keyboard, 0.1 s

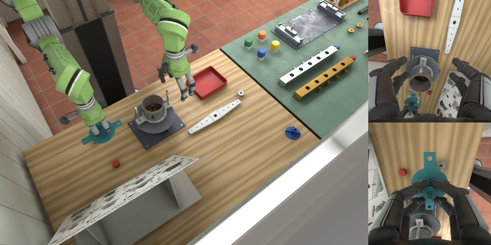R -300 779 452, 0 100 0, -58 0 81, 4, tips 19 -9 145, 18 11 145, -18 10 146, -18 -10 145. L -29 697 573, 1 100 0, 66 0 -75, 90, tips 18 53 146, 18 -53 147, -18 -53 147, -18 53 147. Base. Camera 901, 0 85 52, 100 0 0

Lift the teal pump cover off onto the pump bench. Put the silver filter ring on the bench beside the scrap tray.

R> a1 f14 x4 L> a20 s9 e1
